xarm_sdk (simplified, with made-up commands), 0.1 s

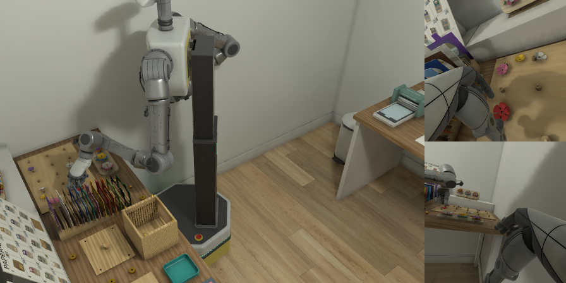R 162 -140 58, 32 54 -78, 87 16 47, 104, tips 9 -10 133, 25 112 135, 6 113 135, -11 113 131. L 452 375 30, 7 -5 -100, -38 -93 2, 28, tips 15 -20 122, 17 -81 124, 7 -47 80, -11 -43 71. Base. Camera -226 1709 1349, 3 -79 -62, -100 -4 0
right.set_servo_cartesian([161.7, -140.4, 58.2, 149.1, -24.6, 114.1])
right.set_gripper_position(850)
right.move_thumb(8.8, -10.0, 133.1)
right.move_index(24.9, 112.3, 134.9)
right.move_middle(6.5, 112.7, 135.3)
right.move_ring(-11.4, 113.2, 131.3)
left.set_servo_cartesian([452.0, 375.4, 29.6, 178.8, -4.6, -22.1])
left.set_gripper_position(228)
left.move_thumb(14.7, -20.0, 122.1)
left.move_index(16.7, -81.2, 123.6)
left.move_middle(7.0, -46.9, 80.2)
left.move_ring(-10.6, -43.4, 71.1)
base.move(0.0, 0.0, 0.0)

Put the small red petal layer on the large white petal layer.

right.set_servo_cartesian([161.8, -140.4, 58.2, 149.2, -24.6, 114.1])
right.move_thumb(8.8, -9.9, 133.1)
right.move_index(24.9, 112.2, 134.9)
right.move_middle(6.5, 112.7, 135.4)
right.move_ring(-11.4, 113.1, 131.4)
left.set_servo_cartesian([452.3, 374.4, 13.2, 178.7, -4.6, -22.2])
left.move_thumb(14.8, -19.9, 122.1)
left.move_index(16.6, -81.2, 123.6)
left.move_middle(7.0, -47.0, 80.0)
left.move_ring(-10.7, -43.5, 71.0)
